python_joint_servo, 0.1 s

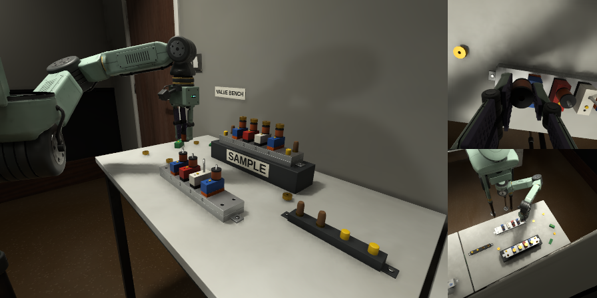R joints -71 110 68 116 63 99 120, 611 48 996, 0 1 -100, 15 -99 -1, 24. Torso joints 615. Base. Camera 249 -551 1175, 63 71 -32, 75 -66 1
arm.servo_j([-1.231, 1.917, 1.192, 2.031, 1.095, 1.737, 2.089])
arm.gripper.move(0.024)
torso.move(0.615)
base.move(0.000, 0.000, 0.000)

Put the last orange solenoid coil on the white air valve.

arm.servo_j([-1.092, 1.968, 1.176, 2.058, 1.028, 1.704, 1.988])
arm.gripper.move(0.013)
